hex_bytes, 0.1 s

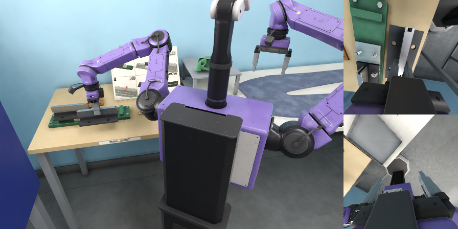R 369 358 835, 0 100 0, 91 0 -42, 94. L -365 611 939, 1 100 0, 20 0 -98, 16. Base. Camera 1527, -1 56 83, 100 1 0

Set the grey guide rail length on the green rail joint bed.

80080080080080080000083F770730800800800FF3800800800
